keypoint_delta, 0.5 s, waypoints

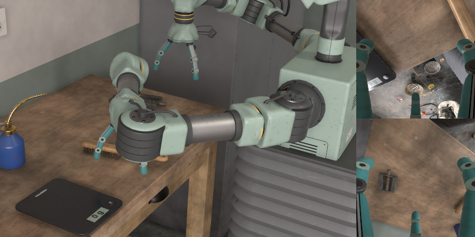R 39 658 1742, 0 100 0, -49 0 -87, 142, tips 0 -82 147, 71 41 147, -71 41 147. L -98 756 1339, 0 100 0, 48 0 88, 142, tips 0 81 147, 71 -41 147, -71 -41 147. Camera 847, 2 43 90, 100 -4 0

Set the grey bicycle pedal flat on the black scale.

R553501592500500500500499500 L517476584425493502519503529t500482500i486508500m514508500
